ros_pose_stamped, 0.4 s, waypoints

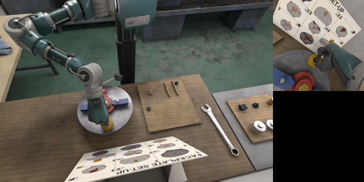R 532 -259 108, 0 1 -100, 100 -5 0, 5, tips 14 33 124, 16 60 125, 7 45 63, -10 43 56, -22 42 50. Base. Camera 840 -230 734, -55 19 -82, 30 95 2
pose: {position: {x: 0.5324, y: -0.2585, z: 0.1080}, orientation: {x: -0.726, y: -0.688, z: -0.001, w: 0.003}}
gripper: {position: 0.0047}
thumb: {thumb_x: 0.0144, thumb_y: 0.0328, thumb_z: 0.1237}
index: {index_x: 0.0159, index_y: 0.0598, index_z: 0.1254}
middle: {middle_x: 0.0067, middle_y: 0.0452, middle_z: 0.0627}
ring: {ring_x: -0.0098, ring_y: 0.0431, ring_z: 0.0556}
little: {little_x: -0.0220, little_y: 0.0419, little_z: 0.0505}
base: {forward: 0.0000, left: 0.0000, turn_left: 0.000}

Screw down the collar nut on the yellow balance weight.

pose: {position: {x: 0.5328, y: -0.2578, z: 0.1078}, orientation: {x: -0.937, y: -0.350, z: 0.001, w: -0.001}}
gripper: {position: 0.0000}
thumb: {thumb_x: 0.0172, thumb_y: 0.0430, thumb_z: 0.1207}
index: {index_x: 0.0175, index_y: 0.0483, index_z: 0.1215}
middle: {middle_x: 0.0066, middle_y: 0.0452, middle_z: 0.0626}
ring: {ring_x: -0.0100, ring_y: 0.0425, ring_z: 0.0559}
little: {little_x: -0.0216, little_y: 0.0419, little_z: 0.0504}
base: {forward: 0.0001, left: 0.0001, turn_left: 0.000}
